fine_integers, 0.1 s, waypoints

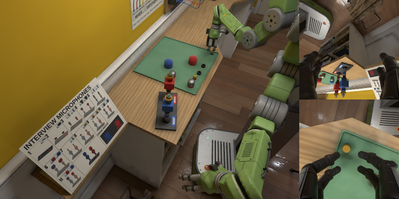R 261 -463 67, 0 1 -100, -8 100 1, 38, tips 18 -27 147, 18 27 146, -18 27 146, -18 -27 146. L 304 502 180, 26 -43 -87, 85 52 0, 126, tips 18 74 147, 18 -74 147, -18 -74 147, -18 74 147. Base. Camera 435 830 946, 12 -64 -76, -98 -20 0
26129,-46341,6686,-1323,31363,163,3781,1824,-2669,14652,1842,2712,14639,-1842,2652,14620,-1842,-2741,14632,30434,50196,17989,12984,23228,-3460,12610,1842,7401,14657,1842,-7409,14653,-1842,-7408,14653,-1842,7408,14653,0,0,0

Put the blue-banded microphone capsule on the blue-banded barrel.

25745,-47050,4660,-1441,31385,-53,3778,1835,-2730,14646,1842,2706,14635,-1842,2729,14615,-1842,-2728,14635,30440,50194,17985,13137,23120,-3439,12610,1842,7401,14657,1842,-7409,14653,-1842,-7409,14653,-1842,7410,14653,53,41,-1
